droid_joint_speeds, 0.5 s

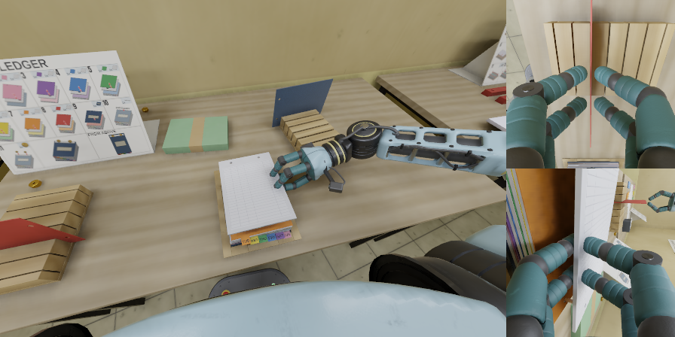R joints -47 103 30 128 -15 46 83, 338 -106 94, -10 93 -36, -3 35 93, 0, tips 19 -13 133, 19 0 125, -19 -3 124, -19 -17 132. L joints 44 123 -34 110 -63 95 2, 295 501 178, 0 -1 -100, 100 4 0, 6, tips 18 11 131, 19 -11 131, -19 -12 131, -19 12 131. Torso joints 605. Base. Camera 124 -12 447, 59 -11 -80, -18 -98 0

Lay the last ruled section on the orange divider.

[-0.07, 0.03, 0.00, -0.02, 0.03, -0.02, -0.09, 1.00, 0.000, 0.000, 0.000, 0.000, 0.000, 0.000, 0.000, 0.000, 0.000, 0.000, 0.000, 0.000, 0.00, 0.00, 0.00, 0.00, 0.00, 0.00, 0.00, 0.94, 0.000, 0.000, 0.000, 0.000, 0.000, 0.000, 0.000, 0.000, 0.000, 0.000, 0.000, 0.000, 0.000, 0.000, 0.000, 0.000]
